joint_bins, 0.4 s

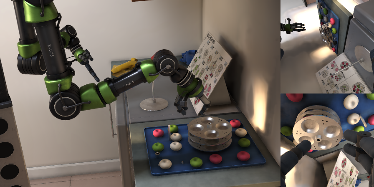R joints 16 -3 115 -4 -67 -143, 527 -306 1053, 26 27 -93, -71 71 1, 48, tips 0 -33 146, 12 32 147, -12 32 147. L joints 52 -9 107 34 -106 -136, 345 298 1046, 18 -92 -35, 30 39 -87, 126, tips 0 75 145, 12 -74 147, -12 -74 147. Torso joints 805. Base. Camera -108 -1359 1704, 35 84 -42, 91 -41 -7

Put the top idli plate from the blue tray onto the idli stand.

128 128 128 128 128 128 97 128 128 128 128 128 128 128 128 128 128 128 128 128 128 128 255 128 128 128 128 128 128 128 128 128 128 142 133 131
